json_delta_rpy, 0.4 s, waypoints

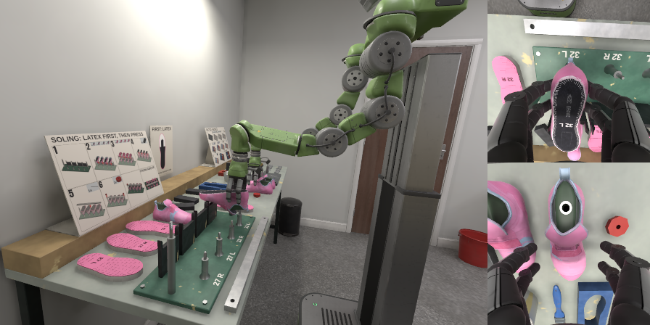R 551 -271 867, -1 0 -100, 1 100 0, 97, tips 18 -56 147, 18 57 147, -18 57 147, -18 -57 147. L 528 204 922, 6 -2 -100, -2 100 -2, 36, tips 19 26 146, 18 -26 146, -18 -31 146, -18 25 146. Base. Camera 305 1008 1219, 24 -95 -18, -97 -25 5

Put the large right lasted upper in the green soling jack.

{"right": {"position": {"x": -0.1, "y": -0.3, "z": -46.2}, "rotation": {"roll": -0.1, "pitch": -0.5, "yaw": -0.4}, "grip": 0.69, "thumb": {"thumb_x": 0.0, "thumb_y": 3.9, "thumb_z": 0.0}, "index": {"index_x": 0.0, "index_y": -6.4, "index_z": 0.0}, "middle": {"middle_x": 0.0, "middle_y": -6.5, "middle_z": 0.0}, "ring": {"ring_x": 0.0, "ring_y": 6.4, "ring_z": 0.0}}, "left": {"position": {"x": -0.2, "y": 0.1, "z": 1.1}, "rotation": {"roll": 0.0, "pitch": -0.3, "yaw": 0.1}, "grip": 0.17, "thumb": {"thumb_x": -0.1, "thumb_y": -9.9, "thumb_z": -2.8}, "index": {"index_x": 0.0, "index_y": 15.4, "index_z": -4.3}, "middle": {"middle_x": 0.0, "middle_y": 13.9, "middle_z": -3.3}, "ring": {"ring_x": 0.0, "ring_y": -15.4, "ring_z": -4.9}}, "base": {"forward": 0.0, "left": 0.1, "turn_left": 0.0}}
